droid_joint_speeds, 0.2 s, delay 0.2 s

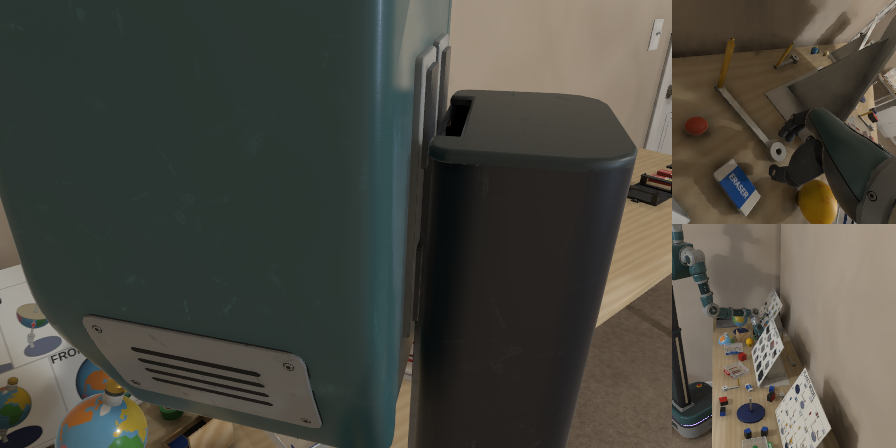R joints 1 13 13 73 -25 -80 97, 365 -443 30, -1 0 -100, -28 -96 0, 46, tips 15 16 125, 24 77 125, 7 77 125, -10 40 66, -21 39 60. Torso joints 905. Base. Camera -78 261 709, 27 -86 -44, -96 -29 -2

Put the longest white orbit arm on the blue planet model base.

[0.01, 0.00, 0.00, -0.04, -0.01, 0.02, 0.01, 0.69, 0.000, -0.008, 0.000, 0.000, 0.009, 0.000, 0.000, 0.011, -0.002, 0.000, 0.000, 0.000, 0.000, 0.000, 0.000, 0.000, 0.000, 0.000, 0.00]
